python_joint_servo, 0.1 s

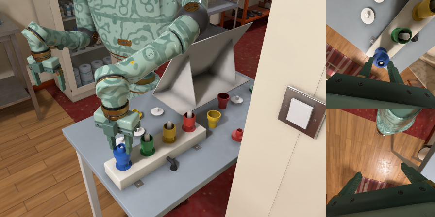R joints 2 -2 3 118 69 -161 67, 332 -250 84, 0 0 -100, 0 100 0, 110. L joints 76 19 -90 50 108 -89 56, 581 198 120, 0 0 -100, 3 100 0, 41. Torso joints 438. Base. Camera 1072 511 675, -75 -28 -60, -35 94 -1
right.servo_j([0.035, -0.040, 0.054, 2.067, 1.198, -2.802, 1.167])
right.gripper.move(0.110)
left.servo_j([1.325, 0.337, -1.579, 0.864, 1.878, -1.560, 0.979])
left.gripper.move(0.041)
torso.move(0.438)
base.move(0.000, 0.000, 0.000)

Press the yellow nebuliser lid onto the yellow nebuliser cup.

right.servo_j([0.035, -0.039, 0.053, 2.067, 1.197, -2.801, 1.166])
left.servo_j([1.328, 0.340, -1.579, 0.873, 1.881, -1.566, 0.986])
